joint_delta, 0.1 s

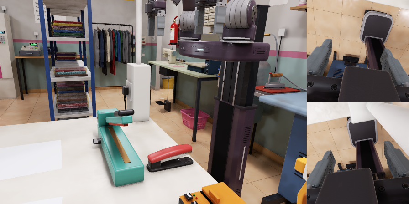R joints -35 11 12 107 0 50 35, 350 17 397, 0 0 -100, 0 -100 0, 94. L joints 27 -2 4 133 0 45 -27, 283 302 404, 0 0 -100, 0 -100 0, 94. Torso joints 905. Camera 708 914 365, -36 -89 -28, -93 36 3

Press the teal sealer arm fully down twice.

R500501499499500502501500 L501501500499500501499500
